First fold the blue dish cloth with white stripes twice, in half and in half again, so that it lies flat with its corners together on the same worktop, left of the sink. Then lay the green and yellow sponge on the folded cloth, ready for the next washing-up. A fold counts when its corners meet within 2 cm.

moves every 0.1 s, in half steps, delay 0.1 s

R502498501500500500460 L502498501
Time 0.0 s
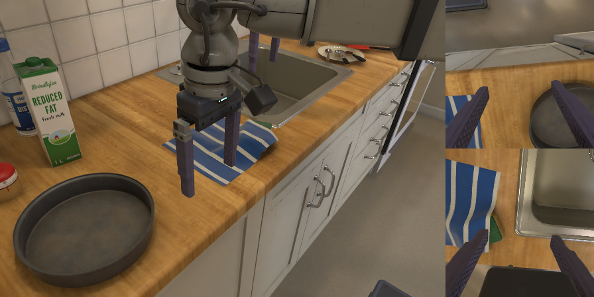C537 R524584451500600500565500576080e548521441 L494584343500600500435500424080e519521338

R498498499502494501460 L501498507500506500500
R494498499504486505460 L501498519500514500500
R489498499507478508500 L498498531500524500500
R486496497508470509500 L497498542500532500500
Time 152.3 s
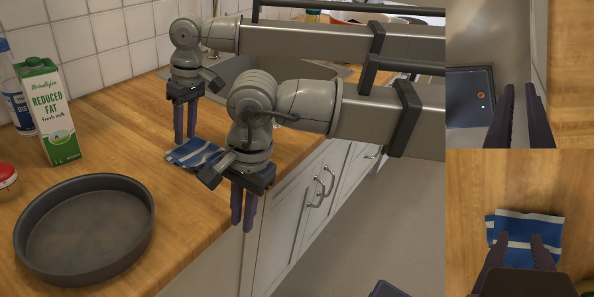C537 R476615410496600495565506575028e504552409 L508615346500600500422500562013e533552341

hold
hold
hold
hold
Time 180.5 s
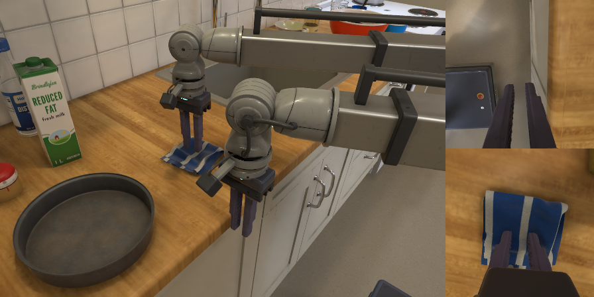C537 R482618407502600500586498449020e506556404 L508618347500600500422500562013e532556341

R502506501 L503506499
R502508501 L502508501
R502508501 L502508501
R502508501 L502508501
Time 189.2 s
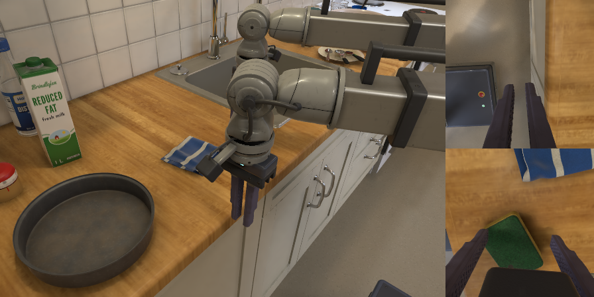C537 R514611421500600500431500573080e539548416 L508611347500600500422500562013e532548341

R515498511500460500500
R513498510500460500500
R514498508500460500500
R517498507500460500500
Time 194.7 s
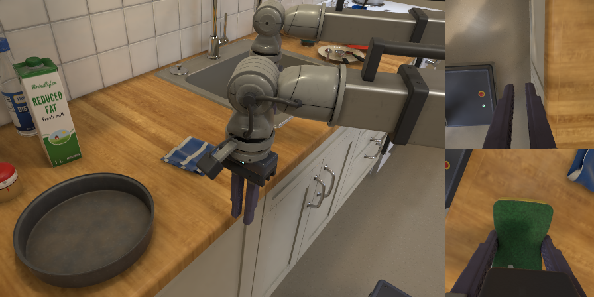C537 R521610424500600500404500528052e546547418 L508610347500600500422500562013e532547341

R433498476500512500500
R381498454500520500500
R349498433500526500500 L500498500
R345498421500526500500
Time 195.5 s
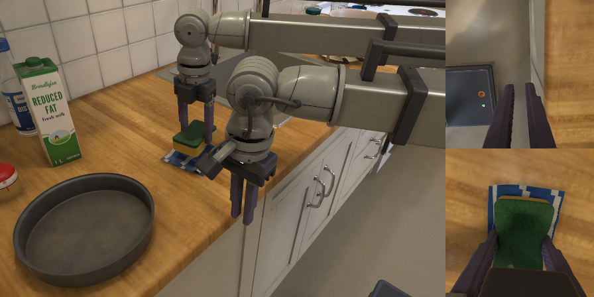C537 R483610406500600500413500549052e508547403 L508610347500600500422500562013e532547341

hold
hold
hold
R503502502 L502502501
R503516502e502520501 L502516501e500520500
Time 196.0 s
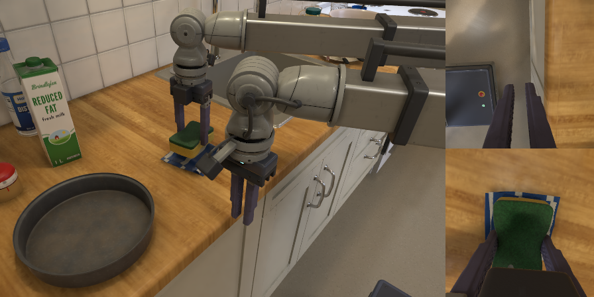C537 R482610405500600500413500550052e508548403 L508610347500600500422500562013e532548341

R502532501e500536500 L502532501e500536500
R502540501e500544500 L502540501e500544500
R502534501e500538500 L502534501e500538500
R502518501e500520500 L502518501e500520500
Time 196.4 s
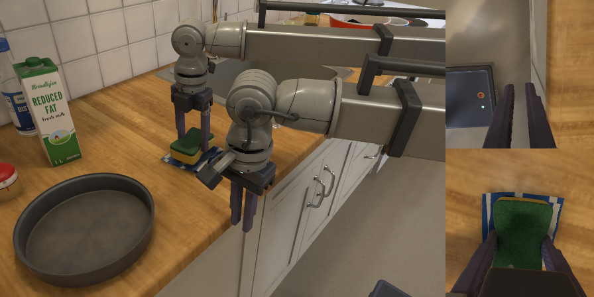C537 R482617405500600500413500550052e508555403 L508617347500600500422500562013e532555341

hold
hold
hold
hold
R502498501500500500524
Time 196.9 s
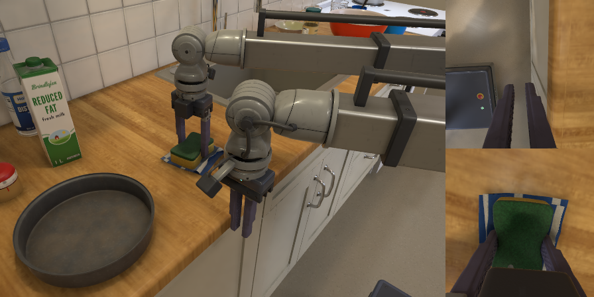C537 R482618405500600500413500550052e508556403 L508618347500600500422500562013e532556341

hold
hold
hold
hold
hold
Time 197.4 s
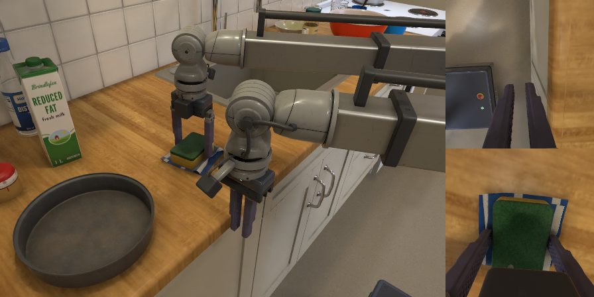C537 R482619405500600500413500550075e508556403 L508618347500600500422500562013e532556341

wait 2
R502494501 L502494501
R502482501e501486498 L502482501e500486500
R502466501e501470498 L503466499e500470500
R503450499e501458498 L503450499e500458500
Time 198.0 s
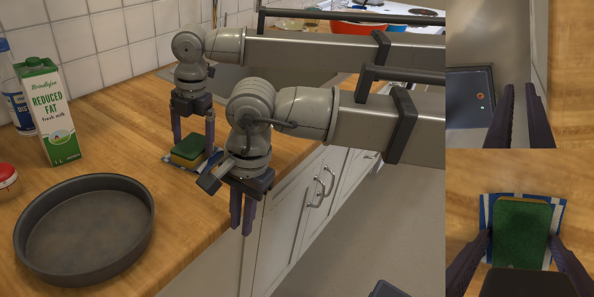C537 R482616406500600500413500550076e508553403 L508616347500600500422500562013e532553341

R503438499e501452498 L502438501e500452500
R502434501e503452499 L502434501e500452500
R502436501e502452501 L502436501e500452500
R502436501e502452501 L502436501e500452500
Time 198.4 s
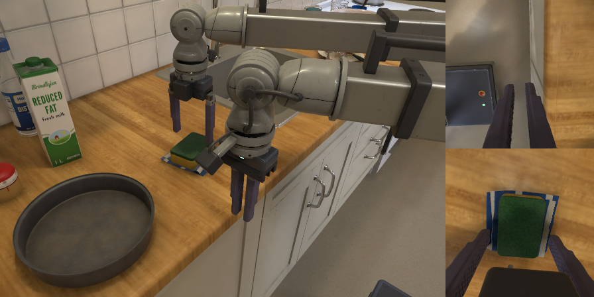C537 R482607405500600500413500550076e508545403 L508607347500600500422500562013e532545341

R502436501e503452499 L502436501e500452500
R502444501e500452500 L503444502e500452500
R502460501e501464498 L503460502e500464500
hold
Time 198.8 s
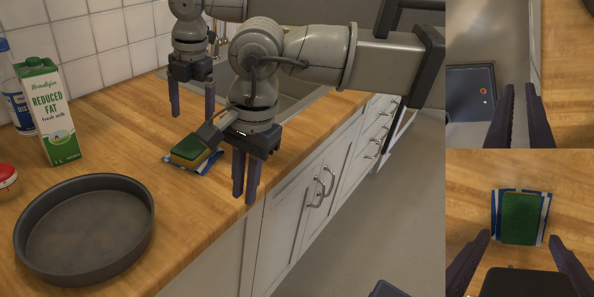C537 R482596405500600500413500550076e508533403 L508596347500600500422500562013e533533341

hold
hold
hold
hold
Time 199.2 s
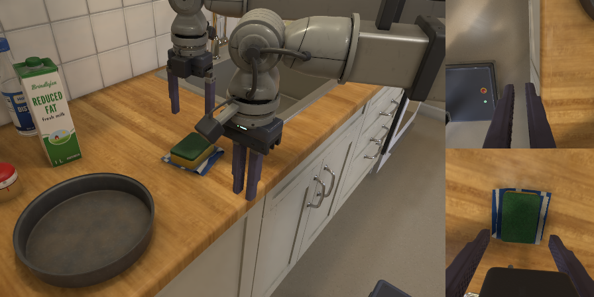C537 R482596405500600500413500550076e508533403 L508596347500600500422500562013e533533341

hold
hold
hold
hold
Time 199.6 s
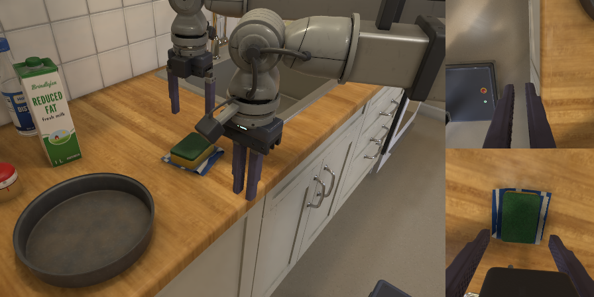C537 R482596405500600500413500550076e508533403 L508596347500600500422500562013e533533341

hold
hold
hold
hold
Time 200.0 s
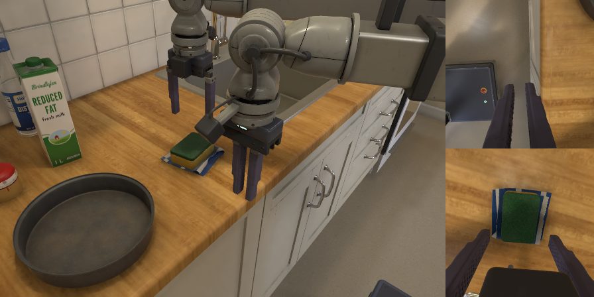C537 R482596405500600500413500550076e508533403 L508596347500600500422500562013e533533341

done
